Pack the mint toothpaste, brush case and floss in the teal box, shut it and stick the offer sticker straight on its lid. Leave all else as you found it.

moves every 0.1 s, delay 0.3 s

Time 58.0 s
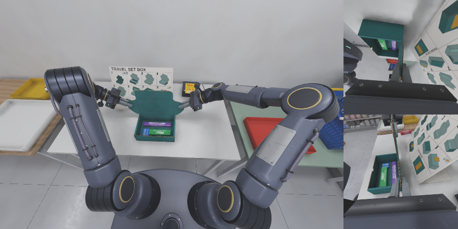C554 R511635363419557510512500599006e590561299 L441635366582558503496501600006e430555314

R498500495500516500500 L502499494501484500500
R498500495500516500500 L502499495500484500500
R498499495500517500500 L503499495500483500500
R497499494500517500500 L504499495500483500500
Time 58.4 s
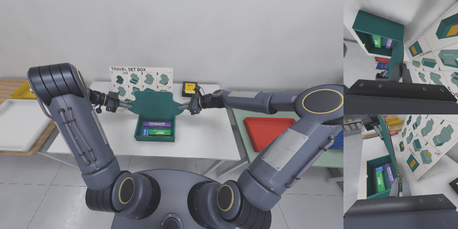C554 R510635361424558529536500593007e592556293 L441635364579558522473501596007e430549307

R496500494500516500500 L504499495500483500500
R495500494500516500500 L504499496500484500500
R495499495500517500500 L504499496500484500500
R496499496501517500500 L504499495500484500500
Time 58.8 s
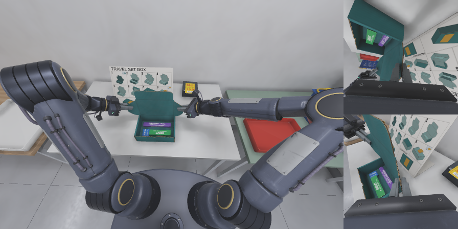C554 R510635360433558547557500582007e594555289 L441635362571558540450501587008e430543299

R496499496501516501500 L504499495501484500500
R496498496500514501500 L504498496501485500500
R496498497500511501500 L504498497500488500500
R497498498501508500500 L503499497500492500500
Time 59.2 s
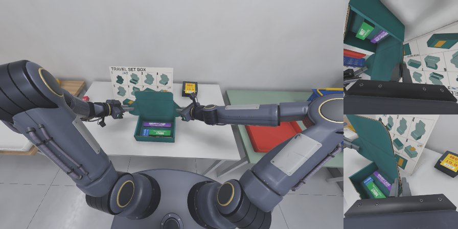C554 R508636358446558561575500566007e600561291 L443635360559558556431501573007e430539290

R498499499501505500500 L502500498500496500500
hold
hold
R499498500500500501500
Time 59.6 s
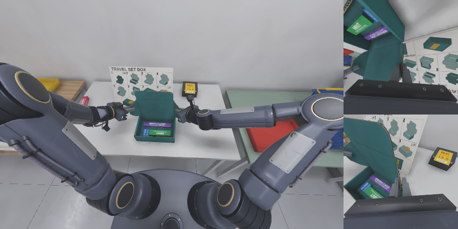C554 R508635357456558569584500554007e599565296 L444635359550558565421500561007e429536283

R499499499 L501499499500499500500
R499500499499504500500 L502498499499497501500
R498500498498508499500 L503498497499493501500
R497499497497512498500 L503499496498489501500
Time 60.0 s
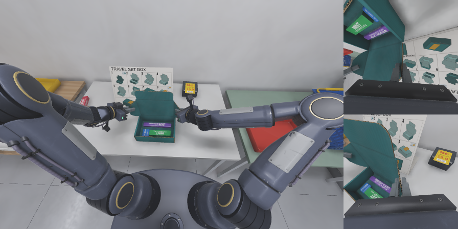C554 R507635357456557569585501553007e599565296 L444635359550558565420500561007e429536282

R497499496497515498500 L504499496497485502500
R497499496497517498500 L504499496497483502500
R497500496496517499500 L504500495497483502500
R496500497496518499500 L505500496496483501500
